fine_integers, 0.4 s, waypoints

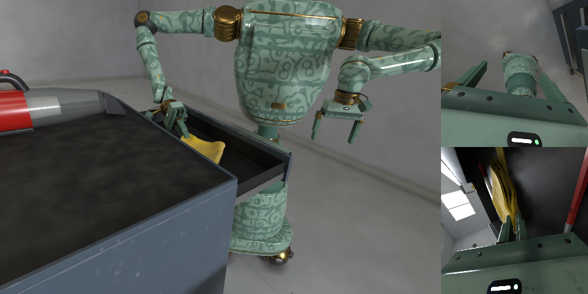R 326 -343 891, 64 57 -51, -38 -34 -86, 8. L 360 149 954, 0 0 -100, 0 -100 0, 110. Camera 1074 -196 1241, -89 -2 -45, -6 100 8
32580,-34281,89135,-19641,8783,-5057,847,36034,14914,95380,31378,7,-4,11000

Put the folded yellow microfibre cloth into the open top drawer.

32534,-34334,89196,-19646,8788,-5051,2847,35965,13710,94841,31291,-1225,277,7000
